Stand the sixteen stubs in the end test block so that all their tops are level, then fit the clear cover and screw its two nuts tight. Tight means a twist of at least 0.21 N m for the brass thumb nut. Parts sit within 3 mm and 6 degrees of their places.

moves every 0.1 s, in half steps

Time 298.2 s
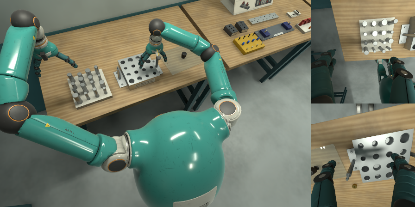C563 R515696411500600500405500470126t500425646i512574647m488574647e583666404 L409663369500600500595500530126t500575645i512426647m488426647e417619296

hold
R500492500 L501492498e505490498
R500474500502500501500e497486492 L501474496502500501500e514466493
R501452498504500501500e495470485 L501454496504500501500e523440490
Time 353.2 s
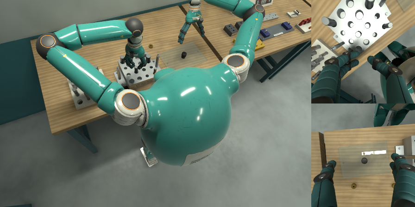C563 R569681446513594468408500461126t500425646i512574647m488574647e630633436 L491682392500600500594500465019t500519646i512482647m488483646e424622360

L403504455
L405506456
L407510457e463500385
L407512457e474496383
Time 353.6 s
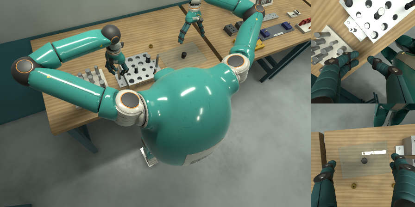C563 R569681446513594469408500461126t500425646i512574647m488574647e630633436 L468684381501600500594500465019t500519646i512482647m488483646e412623335

L405514456
L405518453
L408520455
L407522457
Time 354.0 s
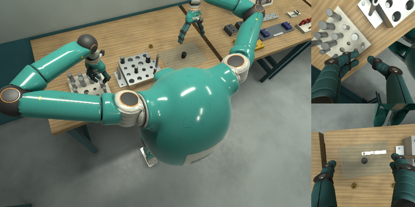C563 R569682446513594468408500461126t500425646i512574647m488574647e630633436 L449687373501600500594499465019t500519646i512482647m488483646e410623309

L409522458
L420522462
L439522469
L459528482
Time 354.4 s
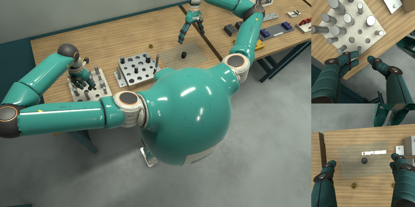C563 R569681446513594469408500461126t500425646i512574647m488574647e630633436 L431693364500600500594500465019t500519646i512482647m488483646e413621293

L477534491
L490546496
L498554499
L501546498
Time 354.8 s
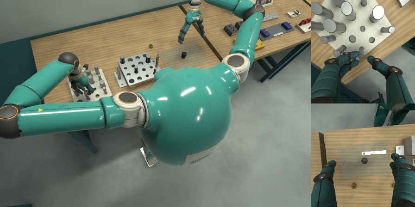C563 R569682446513594468408500461126t500425646i512574647m488574647e630633436 L429703363500600500594500465019t500519646i512482647m488483646e413623293

L502528501
L502514501
L500504500
hold
hold
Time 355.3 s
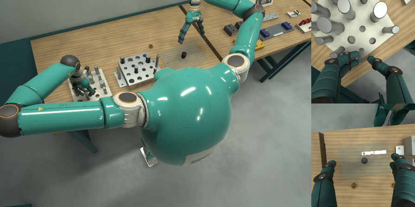C563 R569681446513594469408500461126t500425646i512574647m488574647e630633436 L429706363500600500594500465019t500519646i512482647m488483646e412624294

L500504500t500495500i500505500m500504500
L499508502
L499508502t500495500i500505500m500504500
L500504500t500495500i500505500m500504500
